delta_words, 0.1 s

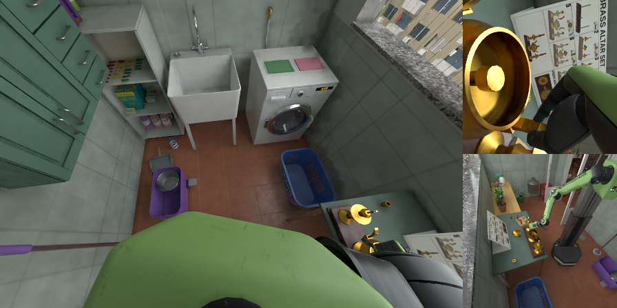R 649 760 -145, 11 73 -67, 98 4 20, 3, tips 16 34 124, 17 60 125, 6 45 63, -10 43 56. Base. Camera 963, 0 88 48, 100 0 0

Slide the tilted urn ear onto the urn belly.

R left 1 down 4 away 1 tipaway 2 cw 1 close 3t501516495i502482493m500500500r500500500
